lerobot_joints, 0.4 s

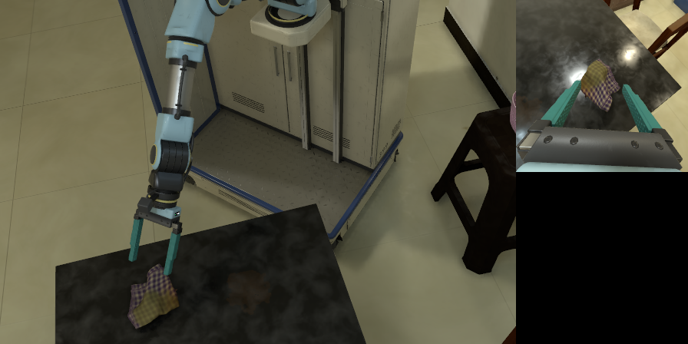R joints 87 56 12 76 127 -10 46, 294 -927 855, 10 -66 -75, -99 -16 1, 80. Torso joints 630. Camera 951 -1267 1950, -42 47 -77, 82 56 -10
{"j1.pos": 86.9, "j2.pos": 56.1, "j3.pos": 11.7, "j4.pos": 76.3, "j5.pos": 126.5, "j6.pos": -10.0, "j7.pos": 46.4, "grip.pos": 100, "t1.pos": 630.2}

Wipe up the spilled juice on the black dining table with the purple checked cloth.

{"j1.pos": 87.5, "j2.pos": 49.8, "j3.pos": 12.0, "j4.pos": 81.9, "j5.pos": 130.4, "j6.pos": -10.6, "j7.pos": 43.4, "grip.pos": 100, "t1.pos": 630.2}
